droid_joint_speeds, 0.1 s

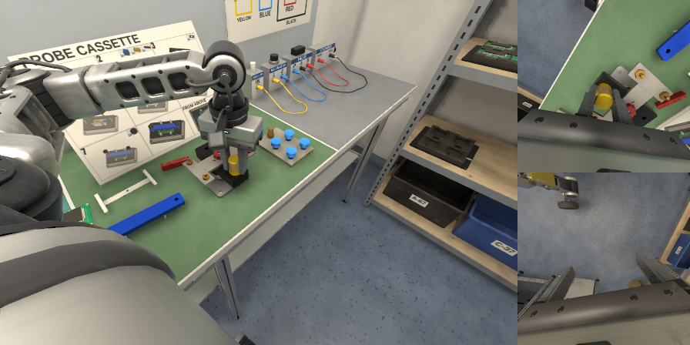R joints -5 122 7 114 -60 78 -79, 350 -370 206, 0 0 -100, 97 24 0, 110. L joints 60 71 -59 122 -97 97 -116, 359 300 82, 0 0 -100, -27 96 0, 27. Torso joints 401. Base. Head 36 46. Camera 105 48 426, 56 41 -72, 59 -80 0

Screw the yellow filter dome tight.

[-0.01, 0.01, 0.01, 0.00, 0.00, 0.00, 0.00, 0.00, 0.00, 0.01, -0.01, 0.00, -0.01, -0.01, -1.89, 0.99, 0.000, 0.000, 0.000, 0.00, 0.00, 0.00]
